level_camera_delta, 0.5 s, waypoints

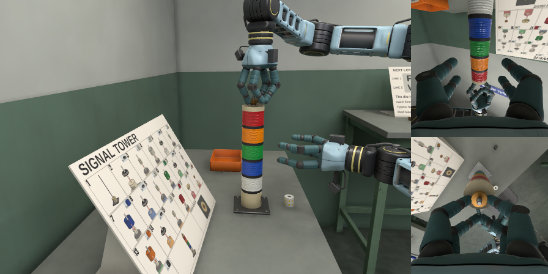R 135 98 745, 0 100 0, 83 0 55, 22, tips 18 -19 130, 19 19 130, -19 6 126, -19 -6 126. L 210 217 700, -81 0 59, -59 0 -81, 74, tips 19 45 131, 19 -45 131, -19 -45 131, -19 45 131. Base. Camera 407, 0 25 97, 100 2 0

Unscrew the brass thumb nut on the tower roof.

R490499497500562500510t500496500i500504500m500504500r500496500 L501501501500501500499t500500500i500500500m500500500r500500500 B500500500
